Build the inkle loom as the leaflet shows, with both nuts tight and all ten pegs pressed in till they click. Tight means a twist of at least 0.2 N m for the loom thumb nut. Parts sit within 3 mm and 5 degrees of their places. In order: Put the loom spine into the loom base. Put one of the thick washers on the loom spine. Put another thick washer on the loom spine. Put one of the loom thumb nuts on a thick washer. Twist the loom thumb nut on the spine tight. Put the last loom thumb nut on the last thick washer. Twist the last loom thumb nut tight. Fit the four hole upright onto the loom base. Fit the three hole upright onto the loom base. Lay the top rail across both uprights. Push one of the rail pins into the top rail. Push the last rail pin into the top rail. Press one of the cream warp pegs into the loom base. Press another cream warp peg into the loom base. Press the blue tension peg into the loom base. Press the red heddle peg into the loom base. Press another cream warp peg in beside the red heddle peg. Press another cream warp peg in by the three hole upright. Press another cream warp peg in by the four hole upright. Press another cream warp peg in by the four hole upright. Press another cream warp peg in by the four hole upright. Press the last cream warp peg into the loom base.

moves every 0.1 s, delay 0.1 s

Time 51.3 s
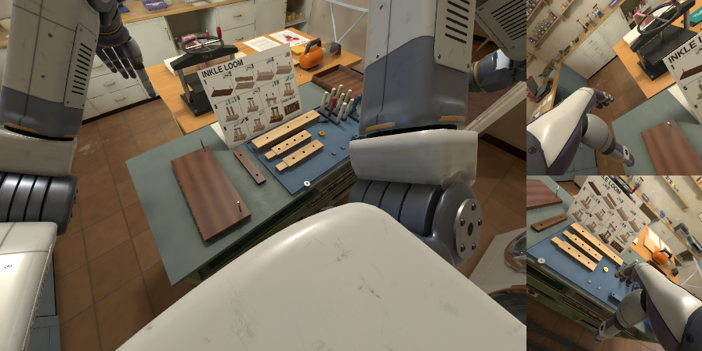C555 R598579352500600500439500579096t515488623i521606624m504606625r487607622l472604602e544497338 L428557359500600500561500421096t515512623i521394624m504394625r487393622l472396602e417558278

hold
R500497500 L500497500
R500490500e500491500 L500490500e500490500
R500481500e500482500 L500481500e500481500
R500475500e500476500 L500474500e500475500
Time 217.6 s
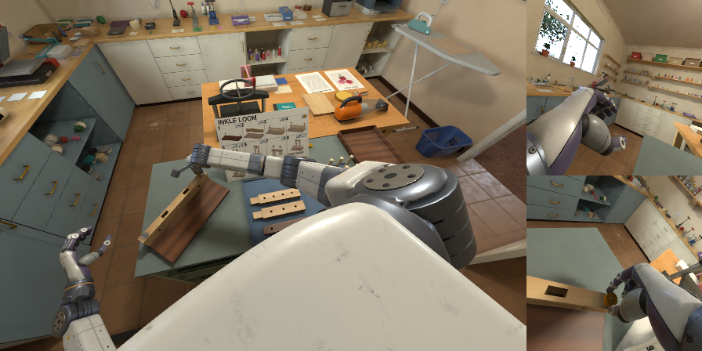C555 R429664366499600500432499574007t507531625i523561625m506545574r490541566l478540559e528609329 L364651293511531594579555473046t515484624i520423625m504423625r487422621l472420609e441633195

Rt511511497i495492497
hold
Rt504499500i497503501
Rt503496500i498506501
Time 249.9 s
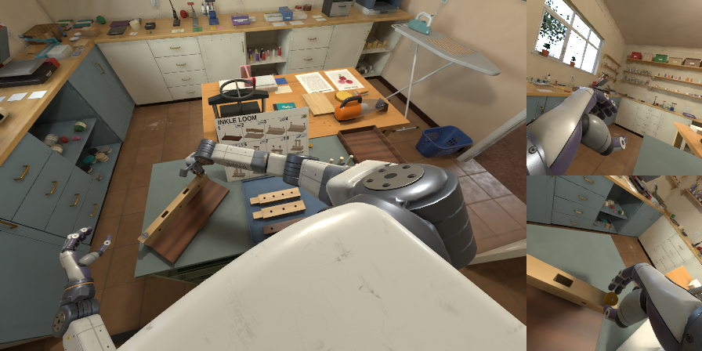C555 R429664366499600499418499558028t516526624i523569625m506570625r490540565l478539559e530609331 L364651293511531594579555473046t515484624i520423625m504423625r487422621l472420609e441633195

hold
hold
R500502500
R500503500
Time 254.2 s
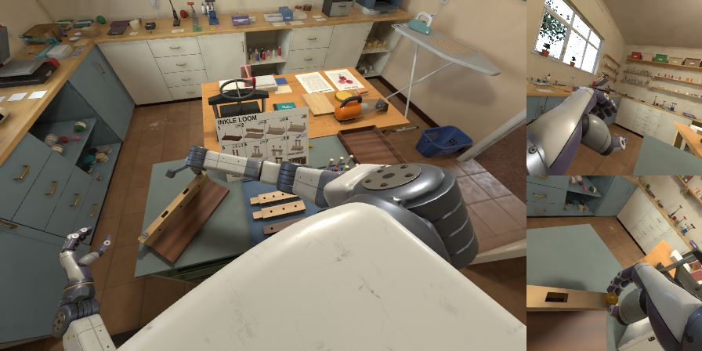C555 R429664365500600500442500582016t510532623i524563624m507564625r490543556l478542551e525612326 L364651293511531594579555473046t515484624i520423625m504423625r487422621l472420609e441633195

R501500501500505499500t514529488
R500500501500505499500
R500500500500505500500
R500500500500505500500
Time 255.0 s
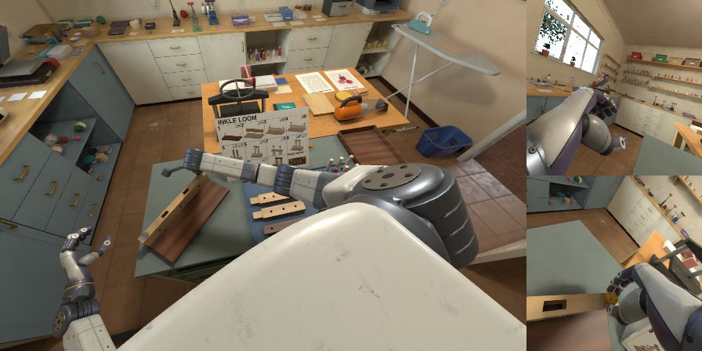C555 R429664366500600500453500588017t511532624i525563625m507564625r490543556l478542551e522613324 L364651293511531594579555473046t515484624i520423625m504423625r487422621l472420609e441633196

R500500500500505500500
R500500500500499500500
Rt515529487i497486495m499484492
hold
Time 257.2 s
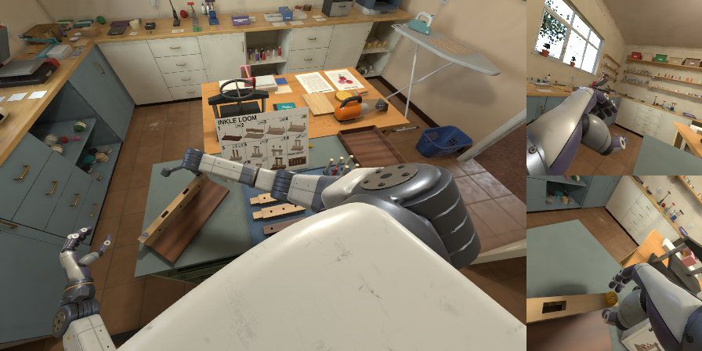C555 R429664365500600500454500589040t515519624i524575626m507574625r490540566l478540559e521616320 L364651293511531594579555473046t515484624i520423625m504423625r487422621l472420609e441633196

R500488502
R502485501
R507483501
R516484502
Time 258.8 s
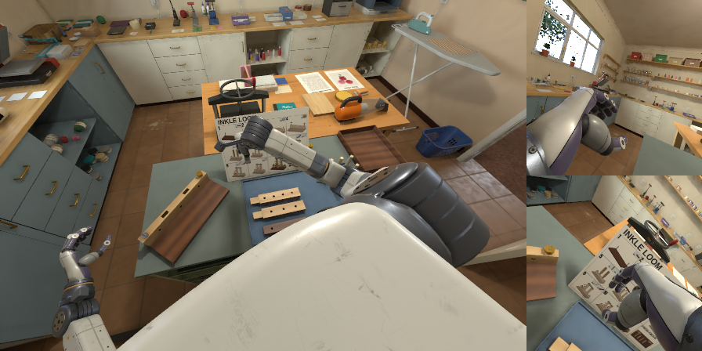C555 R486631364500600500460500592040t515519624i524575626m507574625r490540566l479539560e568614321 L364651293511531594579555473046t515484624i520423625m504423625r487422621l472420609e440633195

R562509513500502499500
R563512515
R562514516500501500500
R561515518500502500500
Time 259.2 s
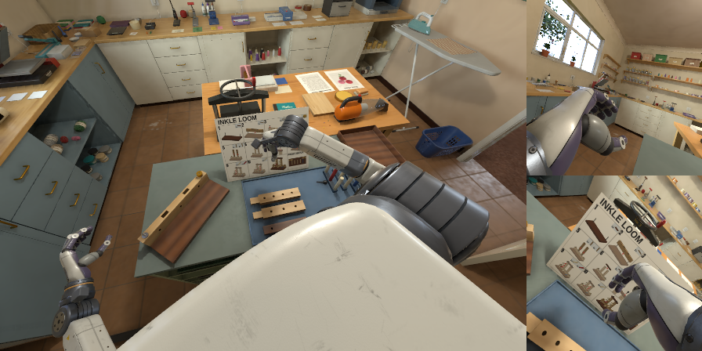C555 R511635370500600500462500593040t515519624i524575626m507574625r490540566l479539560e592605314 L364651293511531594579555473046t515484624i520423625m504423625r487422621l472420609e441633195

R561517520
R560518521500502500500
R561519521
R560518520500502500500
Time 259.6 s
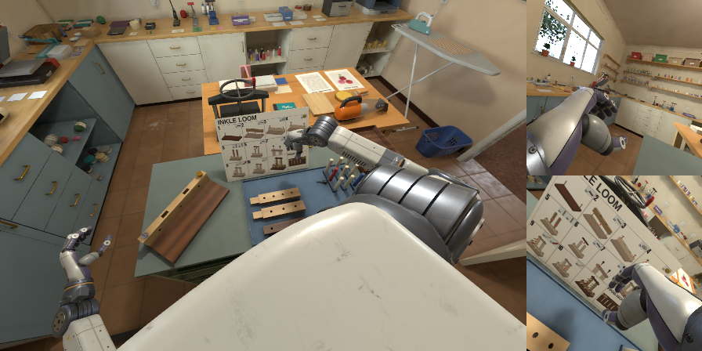C555 R536641378499600500464500593040t515519624i524575626m507574625r490540566l479539560e608595304 L364651293511531594579555473046t515484624i520423625m504423625r487422621l472420609e440633196

R560517522
R558515526500502499500
R555512534500503499500
R546508541500504500500
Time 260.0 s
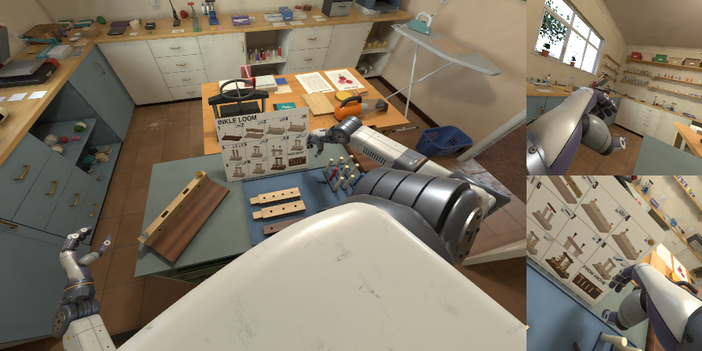C555 R559648388500600499466500594040t515519624i524575626m507574625r490540566l479539560e614589298 L364651293511531594579555473046t515484624i520423625m504423625r487422621l472420609e440633196

R529508550501504500500
R512512554501505500500
R501524552501505499500
R498538546500505499500
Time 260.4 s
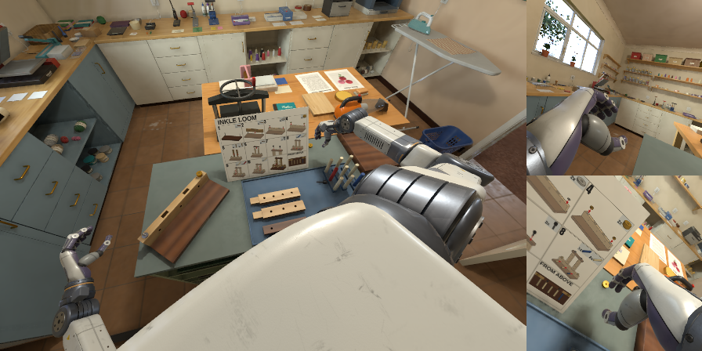C555 R570652408499600500472500596040t515519624i524575626m507574625r490540566l479539560e611587309 L364651293511531594579555473046t515484624i520423625m504423625r487422621l472420609e440633196

R498548540500504499500
R498548537501503500500
R495536530501502500500
R491520523501502499500
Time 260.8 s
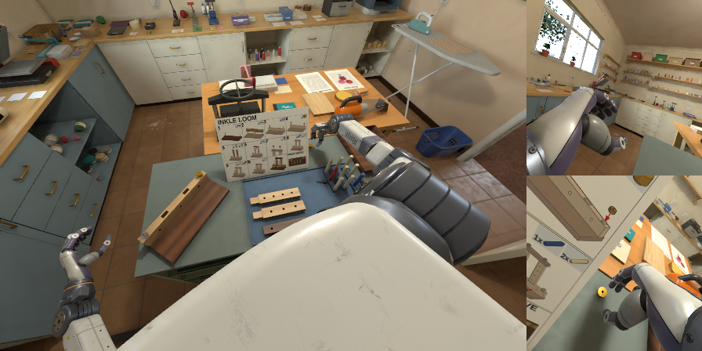C555 R570670424499600499477501597040t515519624i524575626m507574625r490540566l479539560e593597322 L364651293511531594579555473046t515484624i520423625m504423625r487422621l472420609e440633195

R492507513
hold
R499500500500500500500
hold
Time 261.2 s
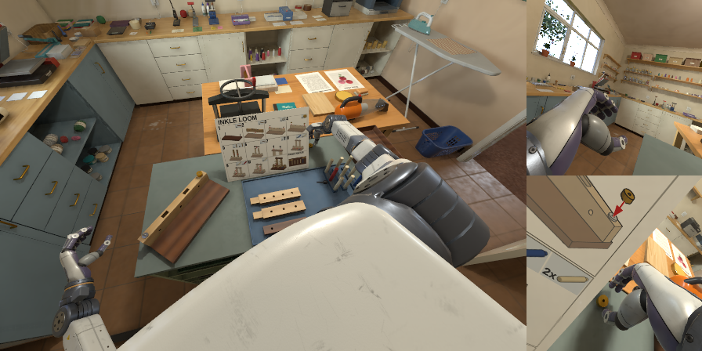C555 R568673428500600500479500598040t515519624i524575626m507574625r490540566l479539560e584599328 L364651293511531594579555473046t515484624i520423625m504423625r487422621l472420609e441633195

hold
hold
hold
hold
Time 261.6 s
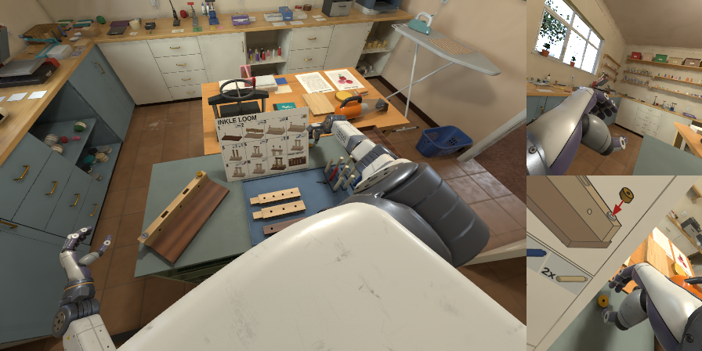C555 R568673428500600500479500598040t515519624i524575626m507574625r490540566l479539560e583599328 L364651293511531594579555473046t515484624i520423625m504423625r487422621l472420609e441633195

Rt500496501i499504501m499496498
Rt500487502i497515502m498483487
Rt500478501i494523500m499470467
Rt500474499i493522498m500475458
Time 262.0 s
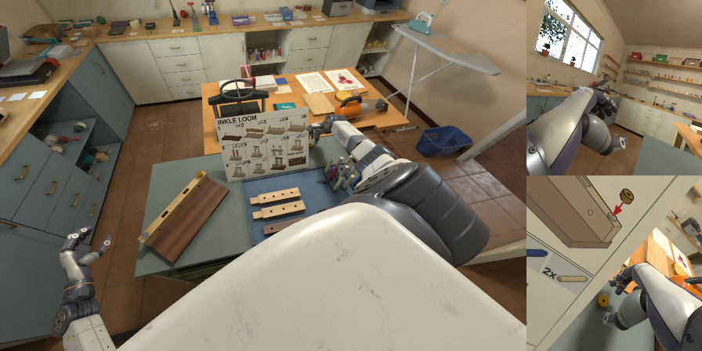C555 R567673428500600500479500598047t515512626i522584628m505563618r490540566l479539560e583599328 L364651293511531594579555473046t515484624i520423625m504423625r487422621l472420609e440633196

Rt500480497i494517496m501487464
Rm501498484
Rm501499494
Rm500500497
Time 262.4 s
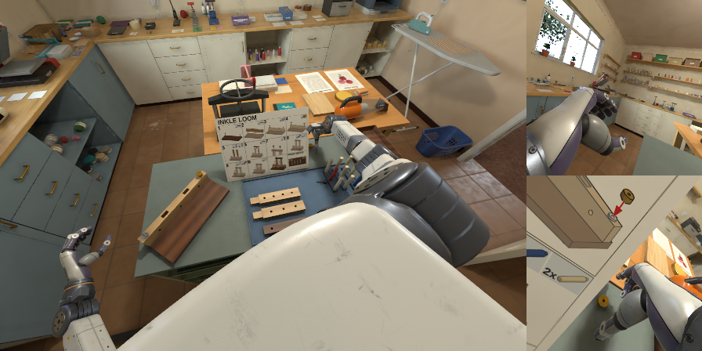C555 R567673428500600500479500598071t515488623i515605624m506544578r490540566l479539560e583599328 L364651293511531594579555473046t515484624i520423625m504423625r487422621l472420609e441633196

Rt500505501i499494501m500500497
Rt501512502i500489502
Rt500514501i500487501
Rt500513500i500487500
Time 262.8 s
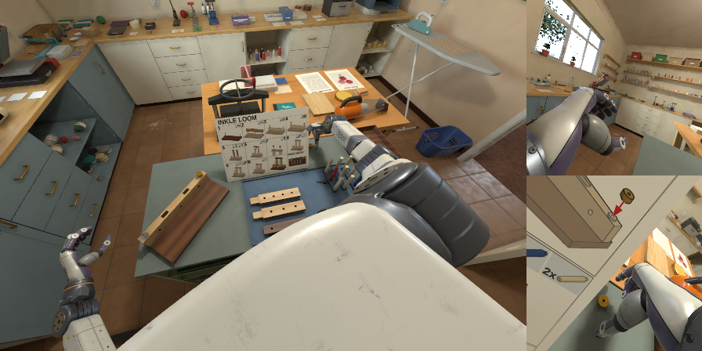C555 R567673428500600500479500598060t515496625i515597625m506544575r490540566l479539560e583599328 L364651293511531594579555473046t515484624i520423625m504423625r487422621l472420609e441633195

Rt500510500i500489500
Rt500512500i500488500
Rt500514500i500487500
Ri500489500
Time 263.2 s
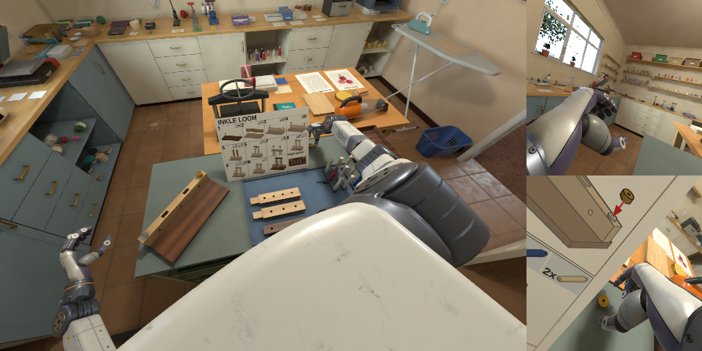C555 R567673428500600500479500598041t515508625i515584625m506544575r490540566l479539560e583599328 L364651293511531594579555473046t515484624i520423625m504423625r487422621l472420609e441633195

Rt500508500i500495500
Rt500501500i500497500
Rt500502500
Rt500502499i500494499m500500499
R500501500t500500499i500499500
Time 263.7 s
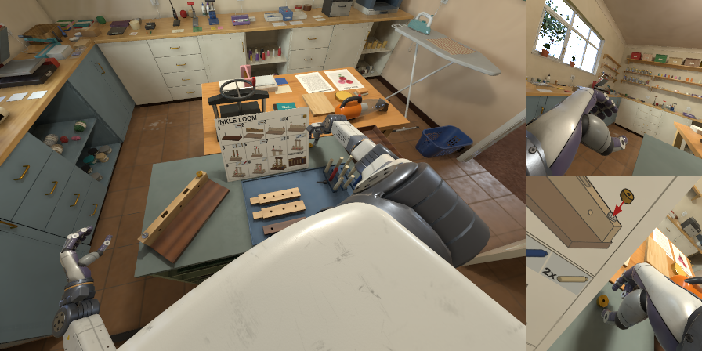C555 R567673428500600500479500598025t515519625i515574625m506543575r490540566l479539560e583599328 L364651293511531594579555473046t515484624i520423625m504423625r487422621l472420609e441633195

R500503500t500501500
R500505501501499500500m500500501
R500510502502499500500i500501500
R500515503502499500500
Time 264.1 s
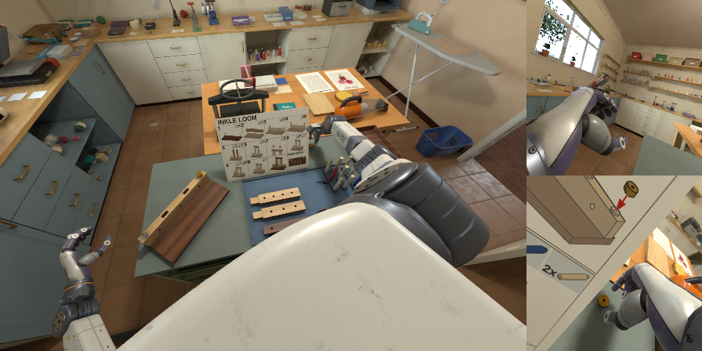C555 R568674428500600500478500598023t515520624i515573625m506543574r490540566l479539560e582600328 L364651293511531594579555473046t515484624i520423625m504423625r487422621l472420609e441633196

R500517502
R500516502501499500500
R500513501
R500511500
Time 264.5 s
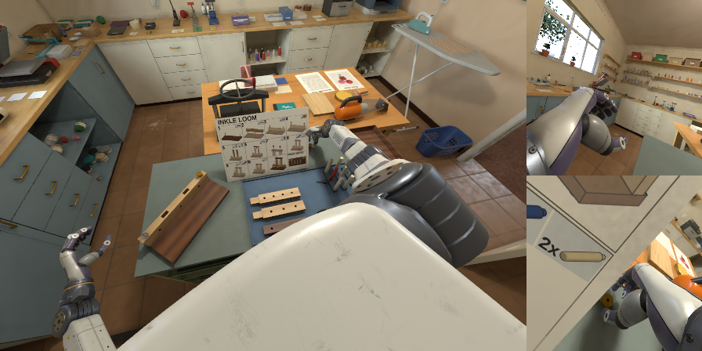C555 R568680429500600502477498597022t515521624i515573625m506543575r490540566l479539560e577602330 L364651293511531594579555473046t515484624i520423625m504423625r487422621l472420609e441633195

R501507499
R500504499
hold
R500501501
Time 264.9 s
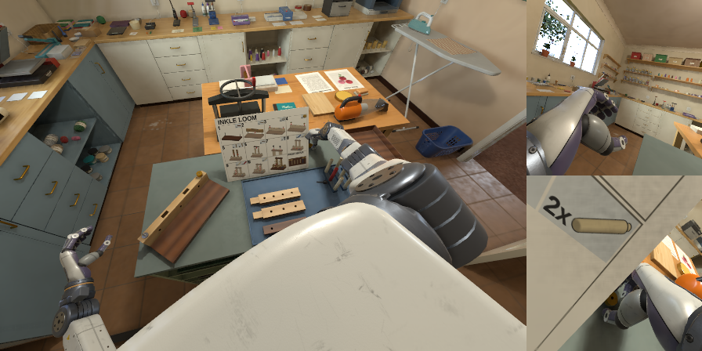C555 R568683429500600502477498597022t515521624i515573625m506543575r490540566l479539560e574602331 L364651293511531594579555473046t515484624i520423625m504423625r487422621l472420609e441633195

hold
R500500500
hold
hold
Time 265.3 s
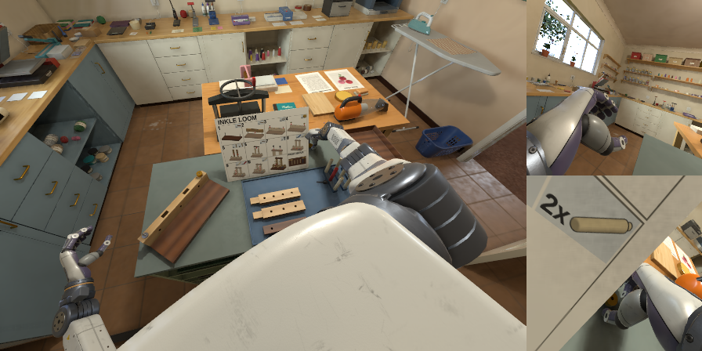C555 R568684430500600502477498597022t515521624i515573625m506543575r490540566l479539560e574602331 L364651293511531594579555473046t515484624i520423625m504423625r487422621l472420609e441633196

hold
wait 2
R501501500
hold
hold
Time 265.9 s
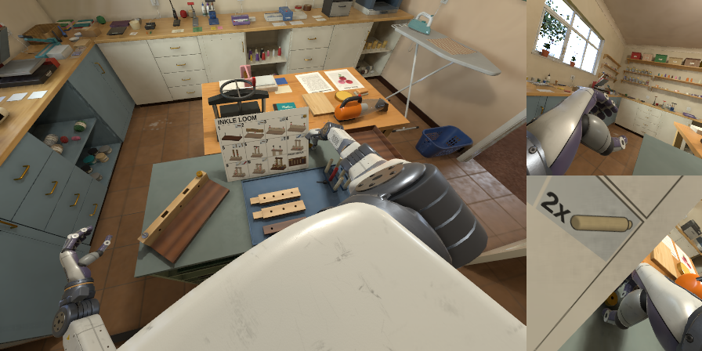C555 R568684429500600502477498597022t515521624i515573625m506543575r490540566l479539560e574602331 L364651293511531594579555473046t515484624i520423625m504423625r487422621l472420609e441633196

hold
Rt500505500i500496500
R499500500
Ri500496500
Rt500505500i500495500
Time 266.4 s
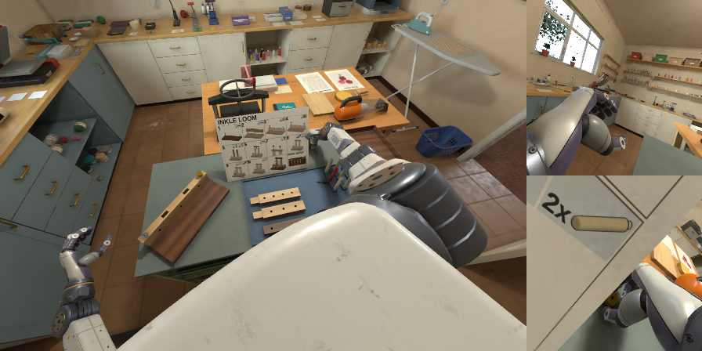C555 R568684429500600502477498597018t515524624i515571625m506543575r490540566l479539560e574602331 L364651293511531594579555473046t515484624i520423625m504423625r487422621l472420609e441633196

hold
Rt499504500i499495500
Rt500504500i500495500
Rt499500500i500499500
Rt500504499i501495499m500500499l500500499
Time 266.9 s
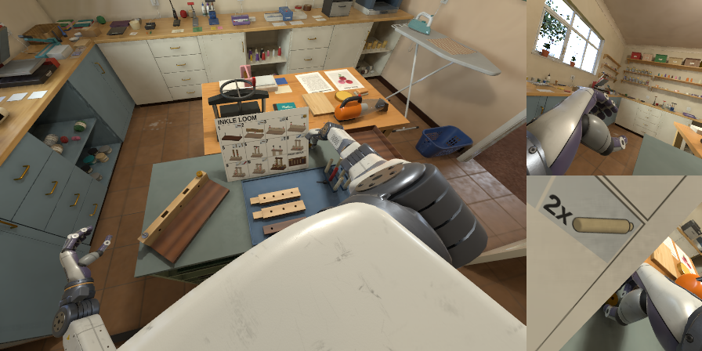C555 R568684429500600502477498597011t515528625i515566626m506543575r490540566l479539560e574602331 L364651293511531594579555473046t515484624i520423625m504423625r487422621l472420609e441633196

Rt500509497i501491497m500500497r500500497l500500498
Rt501511497i501490497l501500497
Rt501511497i501490497m500500497r500500497
Rm500500497r500500497l501501497
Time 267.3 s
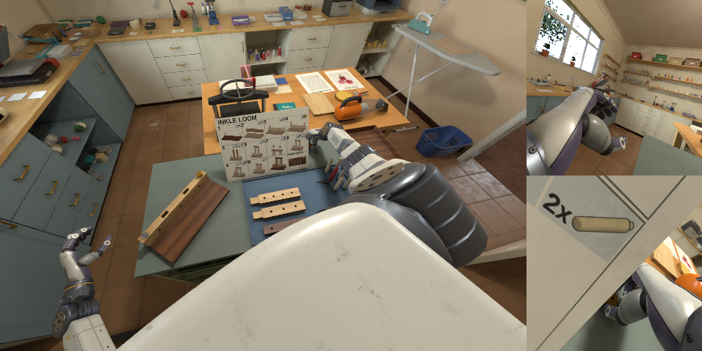C555 R568684429500600502477498597010t515529624i515564625m506543572r490540564l479539558e574602331 L364651293511531594579555473046t515484624i520423625m504423625r487422621l472420609e441633195

R499499501m500500497r500500497
R499497501m500500497l500500498
R500494501m500500497r500500497l500500498
R501490500
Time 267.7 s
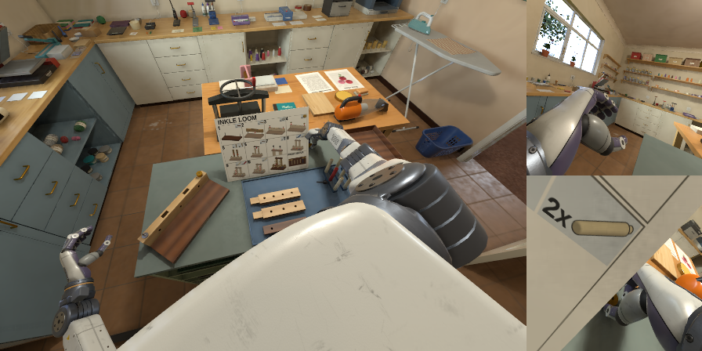C555 R567683430500600502477498597010t515529624i515564625m506544569r490540561l479540555e574602331 L364651293511531594579555473046t515484624i520423625m504423625r487422621l472420609e441633195

R501485498m500500497r500501497l500501498
R501479495
R503474486m500500497l500501498
R505470472m500501498r499501499
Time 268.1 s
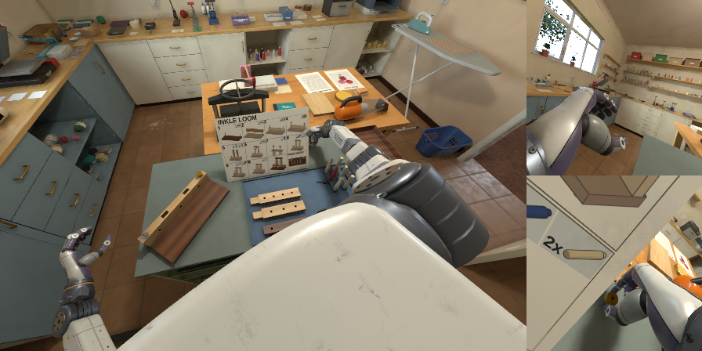C555 R568678429500600502477498597010t515529624i515564625m507544566r491541558l479540553e580601328 L364651293511531594579555473046t515484624i520423625m504423625r487422621l472420609e441633195

R506469460
R505468451500497501500e551483458
R503468448500495501500m500501499r500501499l500501499e542489454
R498469445499490501500e537487454
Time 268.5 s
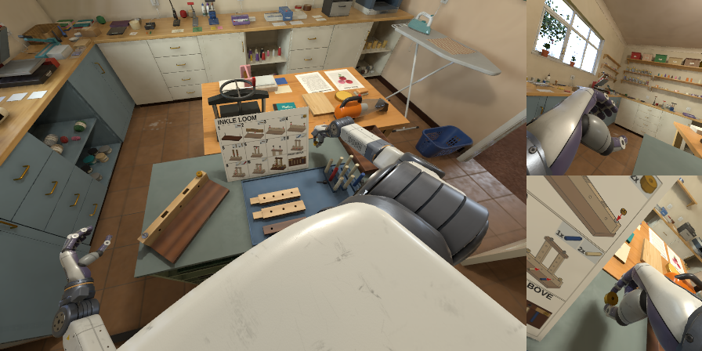C555 R570666415500600503476497597010t515529624i515565625m507545564r490542557l478541551e600595315 L364651293511531594579555473046t515484624i520423625m504423625r487422621l472420609e440633195

R488472444499486500500
R476476446499484500500
R465481450499484500500
R455487456499485501500
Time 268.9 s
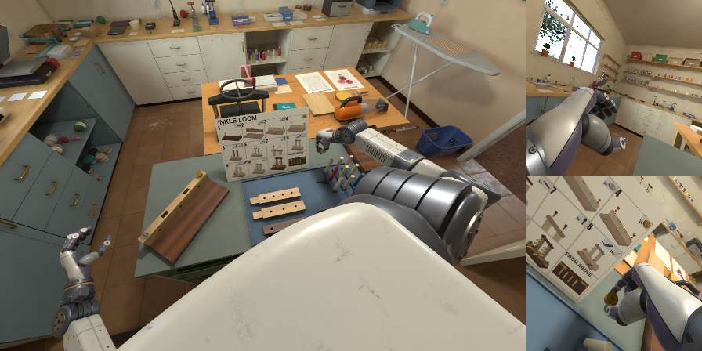C555 R566654393500600503460497592011t515529624i515565625m507545563r490542556l478542550e613590298 L364651293511531594579555473046t515484624i520423625m504423625r487422621l472420609e440633196

R448492461499486501500
R444496466499488500500
R441499469500489500500
R438501472500489500500
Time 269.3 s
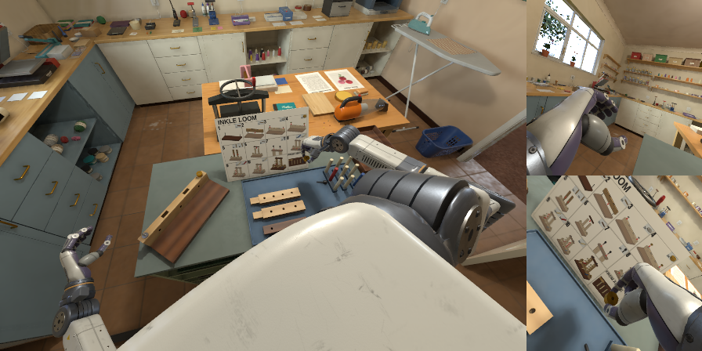C555 R546650376499600502443498582011t515529624i515565625m507545563r490542556l478542550e614591294 L364651293511531594579555473046t515484624i520423625m504423625r487422621l472420609e441633196

R436502474500490501500
R436502477499490501500
R438504478499491501500
R437505479500491500500
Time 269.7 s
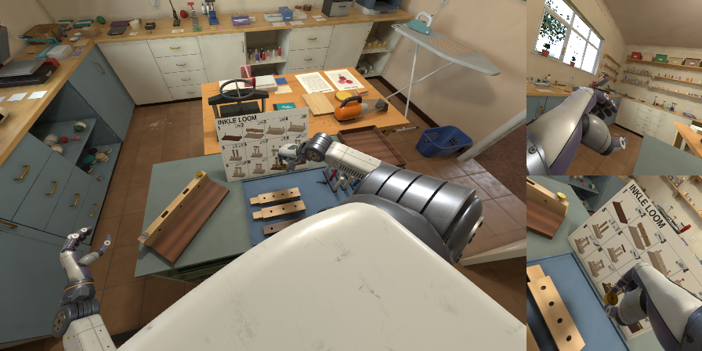C555 R524651367499600502434498575011t515529624i515565625m507545563r490542556l478542550e607599300 L364651293511531594579555473046t515484624i520423625m504423625r487422621l472420609e441633196

R436505479500491500500
R437504479500491500500
R439503479500491501500
R439504478500491501500
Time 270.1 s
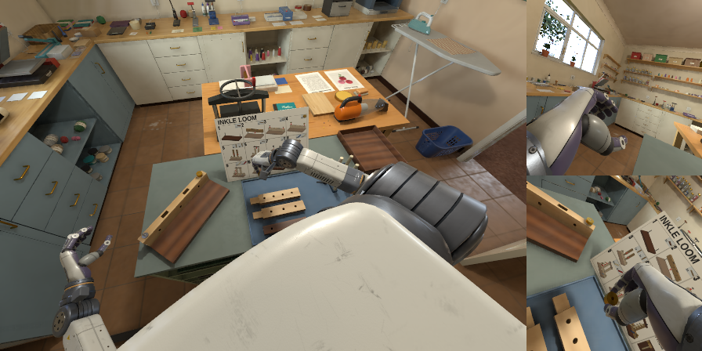C555 R496653357499600502424498565010t515529624i515565625m507545563r490542556l478542550e590611306 L364651293511531594579555473046t515484624i520423625m504423625r487422621l472420609e441633196

R438504477500491500500
R437504475500491500500
R438503473500491500500
R439501471500490501500
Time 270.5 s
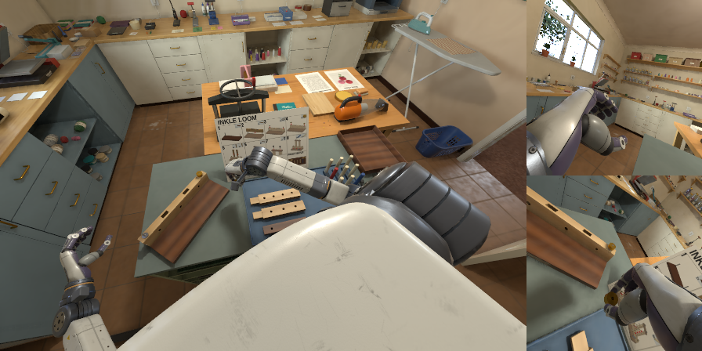C555 R471655347499600501416498554010t515529624i515565625m507545563r490542556l478542550e570621309 L364651293511531594579555473046t515484624i520423625m504423625r487422621l472420609e440633195

R440498469500490501500
R442496466500490501500
R445494463500490500500
R447494459500490500500
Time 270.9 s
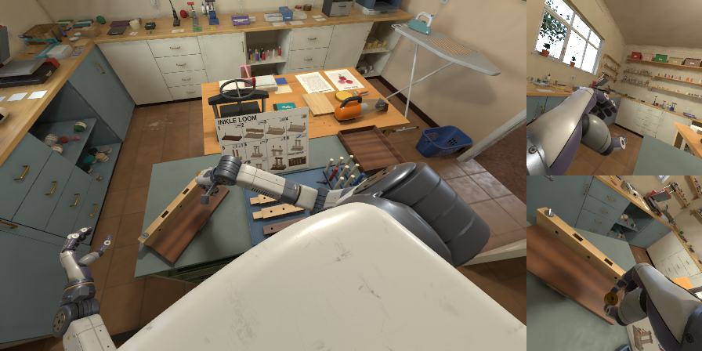C555 R447654335498600501409498542010t515529624i515565625m507545563r490542556l478542550e549626309 L364651293511531594579555473046t515484624i520423625m504423625r487422621l472420609e441633195

R448493456500491500500e455496503
R449493454500494500500e456492505
R450492456500497501500e453492497
R448493459
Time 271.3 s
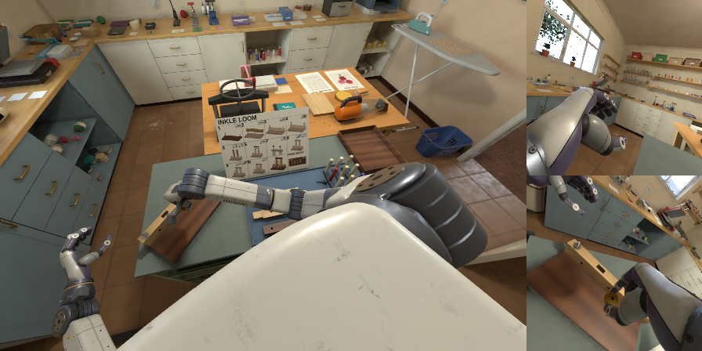C555 R426652318499600501405498531010t515529624i515565625m507545563r490542556l478542550e530625309 L364651293511531594579555473046t515484624i520423625m504423625r487422621l472420609e441633196

R445494463e447490482
R442498468e446479496
R445503476500500500500e449469510
R459511486e463472513
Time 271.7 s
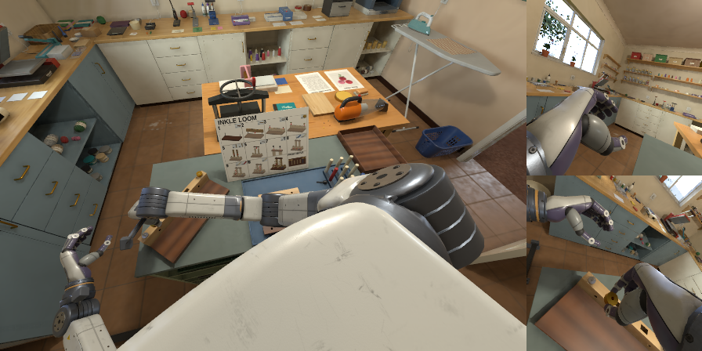C555 R404650302498600501405498530010t515529624i515565625m507545563r490542556l478542550e509620304 L364651293511531594579555473046t515484624i520423625m504423625r487422621l472420609e441633196

R477516495e479482509
R491516499e493492506
R499512501e499496505
R501508500e501499503
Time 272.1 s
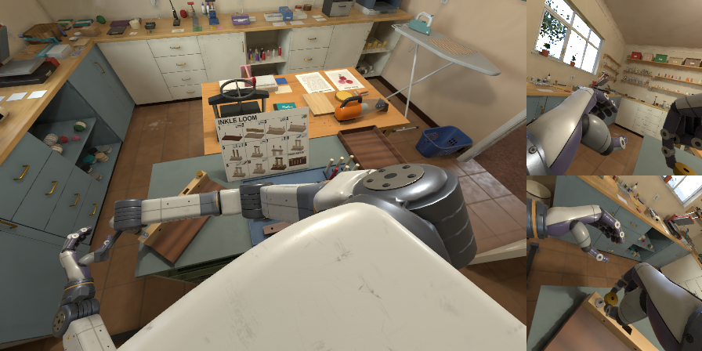C555 R392655298499600501405498530010t515529624i515565625m507545563r490542556l478542550e498611308 L364651293511531594579555473046t515484624i520423625m504423625r487422621l472420609e441633195

hold
hold
hold
hold
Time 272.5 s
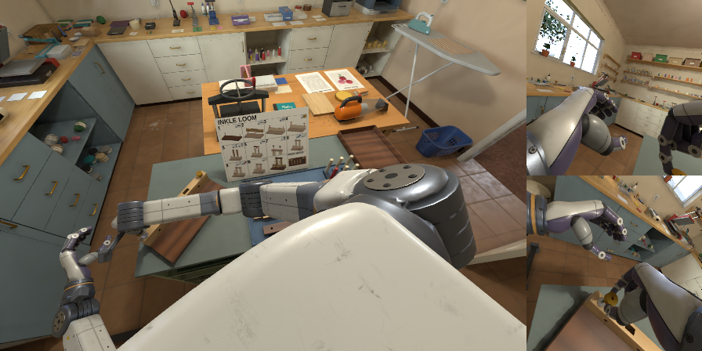C555 R392657298498600501405498530010t515529624i515565625m507545563r490542556l478542550e498611308 L364651293511531594579555473046t515484624i520423625m504423625r487422621l472420609e441633195

R500501500
R500503500499500500500
R499505500e500498502
R498506500499500501500e499497503
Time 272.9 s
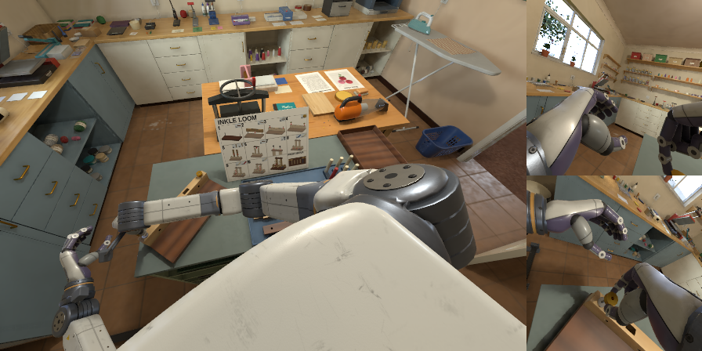C555 R392658298498600500405498530010t515529624i515565625m507545563r490542556l478542550e498611308 L364651293511531594579555473046t515484624i520423625m504423625r487422621l472420609e440633195

R498505500499500501500e499496504
R499504501e499496505
R499502501e498495506
Re498495506
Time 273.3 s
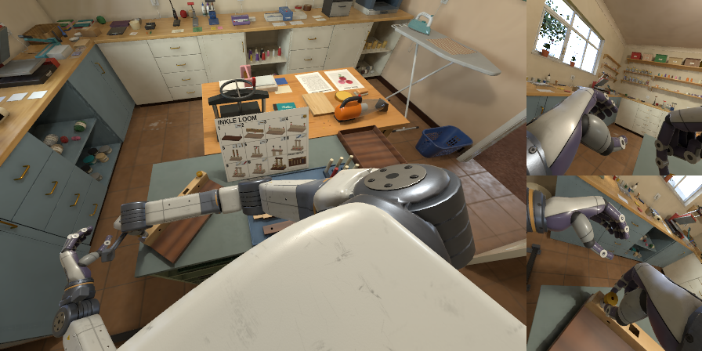C555 R391660298497600499405498530010t515529624i515565625m507545563r490542556l478542550e497610310 L364651293511531594579555473046t515484624i520423625m504423625r487422621l472420609e441633196

R500501499
R500501499e498495505
R501501498e498494507
R501502500e499494507
